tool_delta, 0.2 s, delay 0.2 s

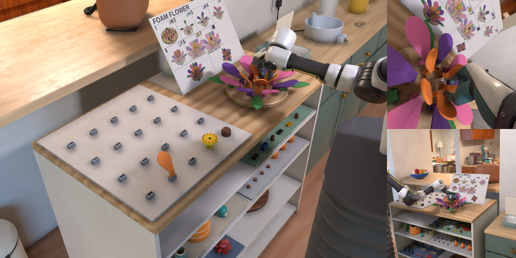R 257 708 1295, 25 95 18, -53 -3 85, 12, tips 16 29 125, 15 67 126, 7 45 63, -10 43 57, -22 41 51. Base. Camera 774, -1 59 81, 100 2 0

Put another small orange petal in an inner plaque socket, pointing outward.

R511498429497500489508t500495500i500502500m500498509r500498507l500499506
